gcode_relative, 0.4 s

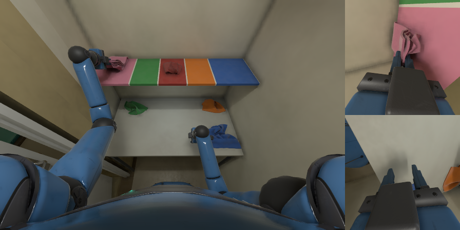R 453 -143 932, 30 5 -95, 96 -1 30, 50. L 767 389 1321, 82 0 -57, -57 0 -82, 13. Base. Head 0 54. Camera 103 0 1697, 58 0 -81, 0 -100 0

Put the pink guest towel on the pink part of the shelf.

T2 G91 G1 X-23.8 Y-0.1 Z-24.3 A0.0 B1.2 C-0.1 S9.0
